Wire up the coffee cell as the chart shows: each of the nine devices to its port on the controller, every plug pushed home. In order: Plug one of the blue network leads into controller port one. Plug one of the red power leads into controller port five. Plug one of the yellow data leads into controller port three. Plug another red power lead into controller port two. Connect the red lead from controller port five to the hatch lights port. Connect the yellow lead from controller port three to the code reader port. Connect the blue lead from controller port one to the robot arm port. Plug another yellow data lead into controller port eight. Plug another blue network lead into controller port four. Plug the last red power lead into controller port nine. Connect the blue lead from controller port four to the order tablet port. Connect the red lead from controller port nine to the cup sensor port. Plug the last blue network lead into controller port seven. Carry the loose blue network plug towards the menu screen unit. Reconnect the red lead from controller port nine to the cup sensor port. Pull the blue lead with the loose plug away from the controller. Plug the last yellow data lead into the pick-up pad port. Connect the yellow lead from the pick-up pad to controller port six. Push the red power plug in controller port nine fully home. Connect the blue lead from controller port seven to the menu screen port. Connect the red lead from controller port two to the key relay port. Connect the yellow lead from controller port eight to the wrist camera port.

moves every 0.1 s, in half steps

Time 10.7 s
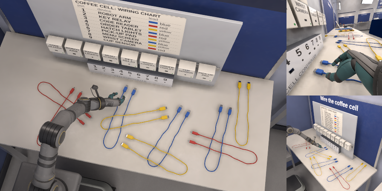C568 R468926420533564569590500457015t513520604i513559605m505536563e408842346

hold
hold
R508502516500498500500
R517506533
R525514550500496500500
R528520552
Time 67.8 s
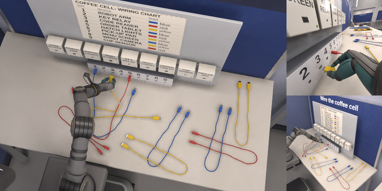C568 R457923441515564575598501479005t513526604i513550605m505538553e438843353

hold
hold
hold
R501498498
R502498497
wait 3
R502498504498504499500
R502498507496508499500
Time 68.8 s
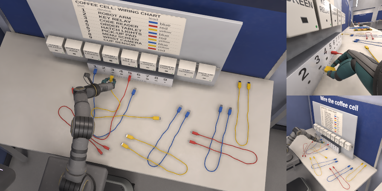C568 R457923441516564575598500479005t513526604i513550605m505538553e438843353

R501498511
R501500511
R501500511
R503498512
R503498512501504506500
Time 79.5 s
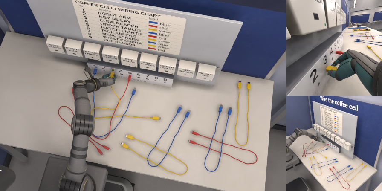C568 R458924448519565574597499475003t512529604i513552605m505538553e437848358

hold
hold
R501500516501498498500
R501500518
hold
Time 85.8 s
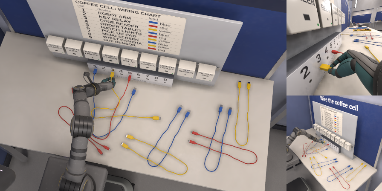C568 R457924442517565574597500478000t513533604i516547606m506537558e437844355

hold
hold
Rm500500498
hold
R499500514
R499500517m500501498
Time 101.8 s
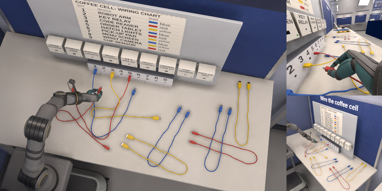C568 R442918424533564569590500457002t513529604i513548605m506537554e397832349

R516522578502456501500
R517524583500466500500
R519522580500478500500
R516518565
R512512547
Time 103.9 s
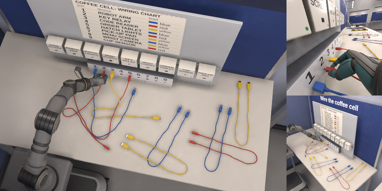C568 R447923447521565574596500473001t511529604i513549605m506537554e402843360

hold
R497502508500510500500t504517494i503484494
R493502510500518500500t506525489i505476488
R493502512500516500500t506526488i505475487
R496502515m500501499
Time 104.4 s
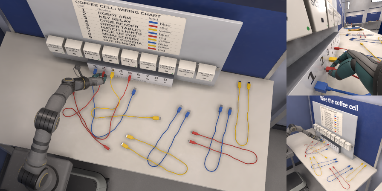C568 R446923448525565572594500467000t511531603i514549605m506537554e401845362

R502502517500504500500
R503502520
R501502521
R501504521
R501504521t510523489
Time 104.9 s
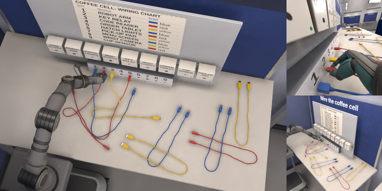C568 R446923449528565571593500464000t507532603i513549605m506538553e401846363

hold
hold
hold
R500504510t509518492i504480491
R500504507t503506498i501493498
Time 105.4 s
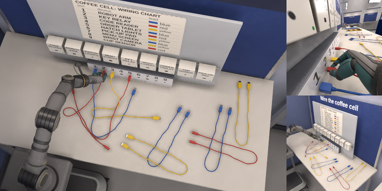C568 R446923450528565571593500464000t508532603i513549605m506538553e401847363

R499504504t500499500i500501500
R499504502t500499500i500501500
R499502492t500498500i500501499
R499500482t500498500i500501499
R500500474t501494501i500504500m500500501
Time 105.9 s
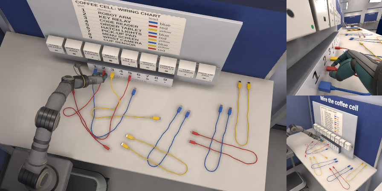C568 R446923449527565571593500464004t508529603i513553605m506538553e401846363

R498498473t503492501i500507500m500501503
R499500479t503493501i499505500m500499504
R499498484t503495501m499500505
Ri500501501m499500505
Rm500500503
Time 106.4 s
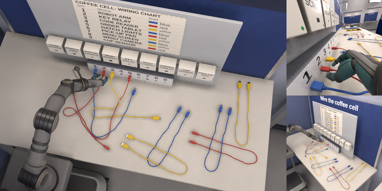C568 R446923445527564571593500464016t512520604i512559605m505538558e401843361

Rm500500502
Ri500499500
Rm500500501
hold
R496492492
R488480476m500499501
R470468460500494500500
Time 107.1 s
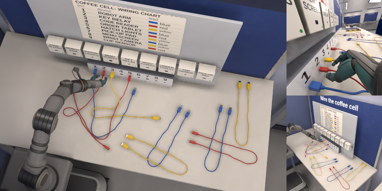C568 R444921443527565571594500465016t512520604i513559606m505537561e400842360

R446462449500488500500
R422468447500480500500m500500501
R404480454500476500500
R397490464499472502500
R396498471499470502500
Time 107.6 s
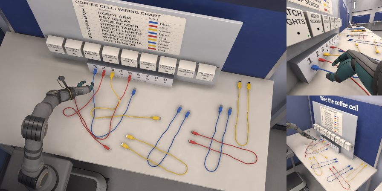C568 R426916433515564575598500480015t512520604i513559606m505537562e394831349

R409500478499472502500
R428502482500478500500
R455500490500486500500
R476500495
hold
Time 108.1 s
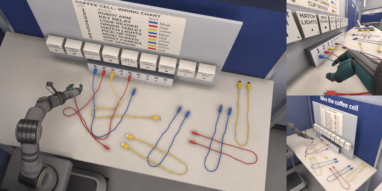C568 R414916430506564576600500492015t512520604i513559606m505537562e390828345

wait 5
R503500500
hold
hold
B498496500
R502500501 B493485500
B486471499
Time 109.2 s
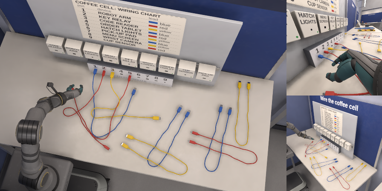C568 R415917428506565576600500493015t512520604i513559606m505537562e392828343

B481460499
B478454499
B479455499
B482463499
B489476500
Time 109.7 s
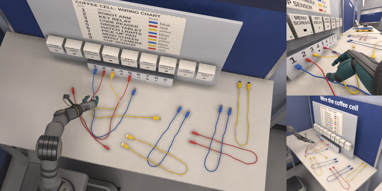C568 R436916413506564576600500492015t512520604i513559606m505537562e411828329

hold
hold
hold
hold
hold
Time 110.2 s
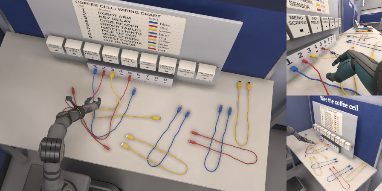C568 R438916412506565576600500492015t512520604i513559606m505537562e413828327

hold
R480500503500494500500
R458502503500486500500
R428504505500478500500
R408506508500472500500
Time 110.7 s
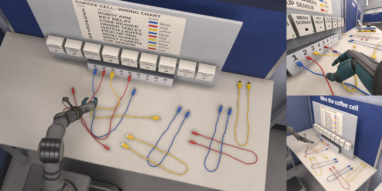C568 R432917412501565576600500498015t512520604i513559606m505537562e412827327

R399512510500470500500
R400518512500470500500
R415530515502474501500
R437538517502480501500
R465538516
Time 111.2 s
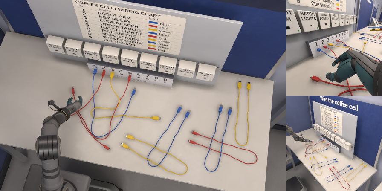C568 R412922415486564575598500518015t512520604i513559606m505537562e410830331

R483530512
R495518506
R500508503
hold
hold
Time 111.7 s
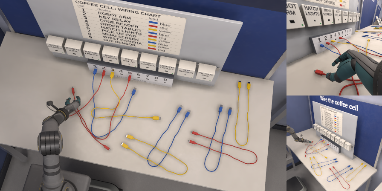C568 R409926416484564575598500520015t512520604i513559606m505537562e410832335

hold
R498502519
R494508538
R487516556498502499500
R486524560
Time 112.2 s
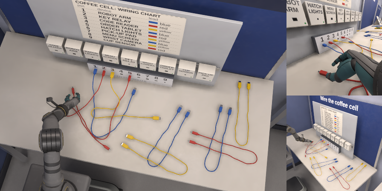C568 R408927423485564575598500520015t512520604i513559606m505537562e410835338

R491532548
R494534534
R498530519
R500522510
R500512503
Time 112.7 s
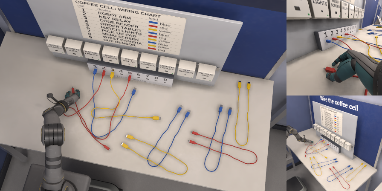C568 R407934429486565575598500519015t512520604i513559606m505537562e409842345

hold
hold
hold
Rt501505500i500494500
hold
Rt500505500i500493500
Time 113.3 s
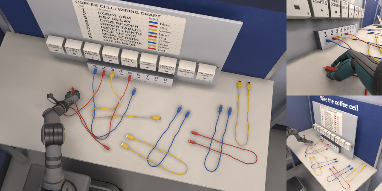C568 R407934428485564575598500519010t513523604i513555606m505537562e409843346

Rt500504500i500493500
Rt500504500i501493500
Rt500504500i501493500
Rt500501500i501496499
Rt500505498i501493497m500500499
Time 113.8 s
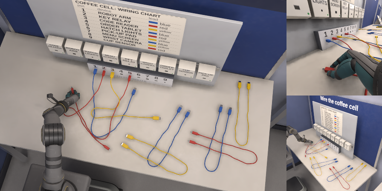C568 R407934428485564575598500519004t513526605i514547606m505537562e409843346

Rt501510497i502489496m500500497
Rt502514495i502490495
Rt502515495m500500497
Rm500500497
Rt501512496
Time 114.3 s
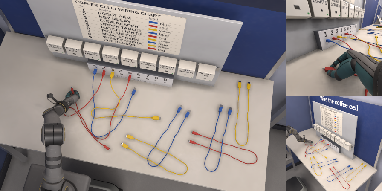C568 R407934428485565575598500519002t513528604i514547606m505537558e409843346

hold
Rm500500497
hold
R501496498
R503476492499502502500t502511497m500500498
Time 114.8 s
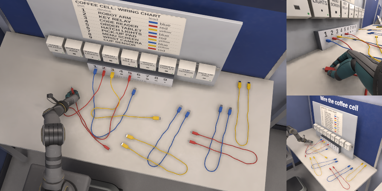C568 R407934428485565575598500519002t513528604i514547606m505537554e409843346

R508450486
R521422486500508503500
R535404491502516501500
R547396501500524500500
R554402509500528500500
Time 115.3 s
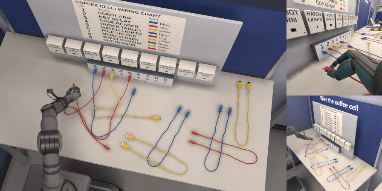C568 R412918427491564576599500512002t513528604i514547606m506537553e409833336

R550422511500524500500
R540444510500518500500
R524468505500512500500
hold
hold
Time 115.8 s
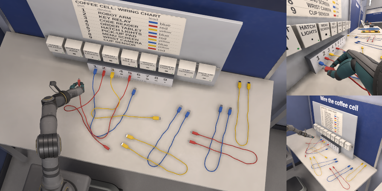C568 R419907428501564577600501499002t513528604i514547606m506537553e409830332

R502498501
hold
hold
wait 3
Rt503511497m500501499
hold
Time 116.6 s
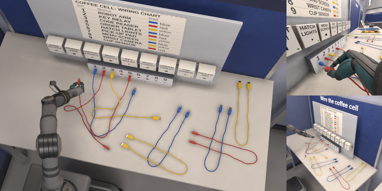C568 R419907428501564577600500498002t514527604i514547605m505538553e409830332

hold
R514482505500506500500
R529462512500512500500
R547440524500520500500
R556428535500524500500
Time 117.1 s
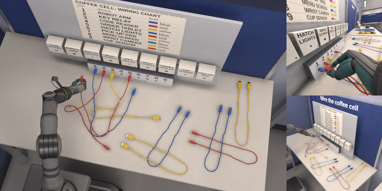C568 R423902430505564576600500493003t515527604i514547605m505538552e410830332

R559430548500524500500
R552440557500520500500
R539458560500514500500
R527472556
R516486545
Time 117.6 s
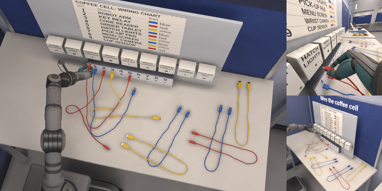C568 R434890443516565575598500479003t515527604i514547605m505538552e412835338

R510492533
R505496519501500498500
hold
hold
hold
R503498502492502501500
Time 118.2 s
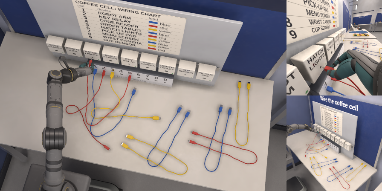C568 R434889446516564575598500479003t515527604i514547605m505538552e412838341

R504496505484504505500
R505496506481504505500t500512496
R505498504484504505500
hold
R502500501
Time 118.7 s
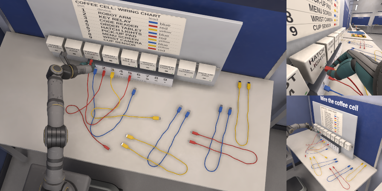C568 R435889447516572567597500476002t514528604i514547606m505538552e412841344

hold
R502498501
hold
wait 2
R500500500498504499500
R498500499497508500500
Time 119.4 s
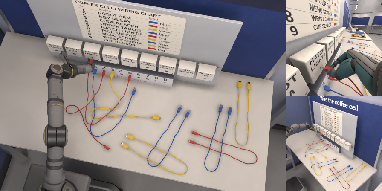C568 R435889447517573567597500476002t514528604i514547606m505538552e412841344

R500500503
R502500507
R504498511
R503498512
R503498512500502500500
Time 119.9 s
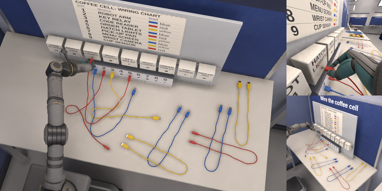C568 R435889448518574565596500473002t514528604i514547606m505538552e412844346

R501500511500504500500
hold
R502500507
Rt503511497
hold
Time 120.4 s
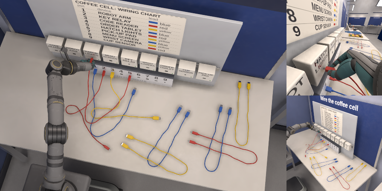C568 R435889450520574565596500471002t512528604i514547606m505538552e411846348

hold
hold
R500500503500502500500
R496502505500508500500t504518493i502482492m500500501
R494504505500514500500t505526487i505474486
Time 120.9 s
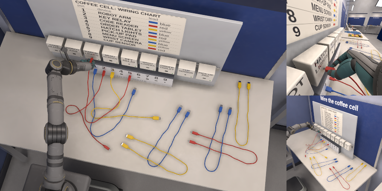C568 R435889450521574564595500470001t513529604i516547606m505538552e411847349

R495504509t505526487i503473485
R497504513i503472485
R502502514
R503502515
R505504516
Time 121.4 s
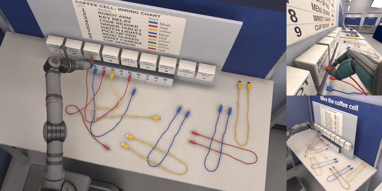C568 R434889451524574563594500465000t512531603i513549606m506538553e409850352

R505504519
hold
Rt507523489m500500499
hold
hold
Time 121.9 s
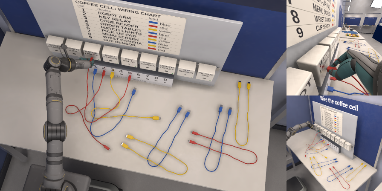C568 R435889452524574563594500465000t510532602i513549606m506538552e408852353

R505508514502494501500t510525487i508466480
R506508512502490501500t510526487i508465479
R506508515t506527486
R505508516
hold
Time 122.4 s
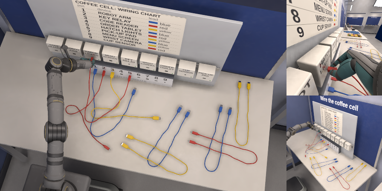C568 R435889453522573564595500468000t508532602i513549606m506538552e410851352

R502506514500498500500
hold
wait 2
R500506507t505514494i504481492
R499506504t501500500i500499500
R499506502t500499500i500501500
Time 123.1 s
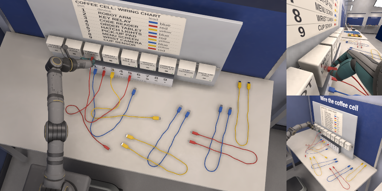C568 R435889453522573564595500468000t508531602i513550606m506538552e410851352

R498504499t500499500i500501500
R500500490t500498500i500501500
R497498480t500498500i500502499
R498498473t502490501i500508499m500499504
R498498473t503490501i500510498m500500504
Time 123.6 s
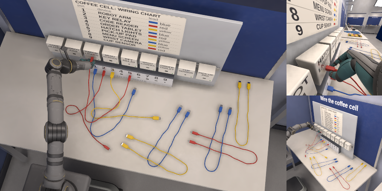C568 R435890451521573565595500469007t508527603i513555606m506538553e410848350

R500498477t504493501i500506499m500499506
R499498484t503497501i500501500m500500505
R500498490m500500505
Rm500500503
Ri500499500
